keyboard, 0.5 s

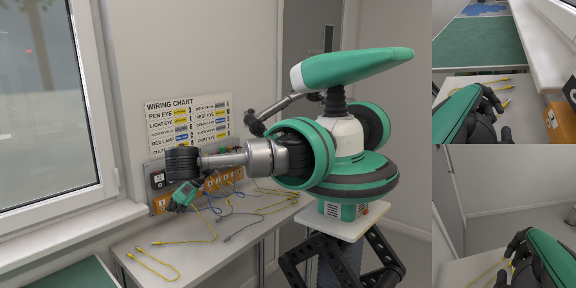R 237 384 1277, -6 85 53, 99 0 10, 10, tips 17 29 106, 17 65 108, 6 43 74, -10 40 66, -21 39 59. L -197 534 989, -38 84 38, 54 -14 83, 12, tips 17 -28 106, 17 -66 108, 6 -43 74, -10 -40 66, -21 -39 59. Base. Camera 666, -1 27 96, 100 5 0

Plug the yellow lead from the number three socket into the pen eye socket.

L> a29 f23 s37 k2 q10 j1
